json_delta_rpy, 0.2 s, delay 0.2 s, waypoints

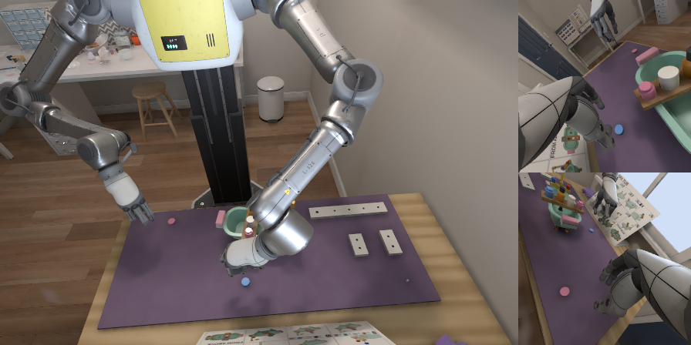R 446 -195 121, 0 0 -100, 82 57 0, 39, tips 14 23 134, 26 78 135, 7 79 135, -11 44 71. L 630 105 96, -1 -4 -100, 7 100 -4, 21, tips 15 -25 122, 17 -77 124, 7 -47 80, -11 -44 71. Base. Camera 947 163 780, -69 1 -72, 6 100 -5

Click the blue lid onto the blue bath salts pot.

{"right": {"position": {"x": -0.1, "y": -0.4, "z": -0.2}, "rotation": {"roll": 0.5, "pitch": 0.1, "yaw": -0.5}, "thumb": {"thumb_x": 0.2, "thumb_y": 0.0, "thumb_z": 0.0}, "middle": {"middle_x": 0.0, "middle_y": 0.1, "middle_z": 0.0}, "ring": {"ring_x": 0.0, "ring_y": -0.3, "ring_z": -0.8}}, "left": {"position": {"x": 10.5, "y": -2.0, "z": -49.7}, "rotation": {"roll": 0.5, "pitch": -0.2, "yaw": -5.8}, "grip": 0.21, "thumb": {"thumb_x": 0.0, "thumb_y": 0.7, "thumb_z": 0.0}, "middle": {"middle_x": 0.0, "middle_y": 0.0, "middle_z": 0.1}, "ring": {"ring_x": 0.0, "ring_y": -0.1, "ring_z": -0.8}}, "base": {"forward": -0.3, "left": 0.1, "turn_left": 0.0}}
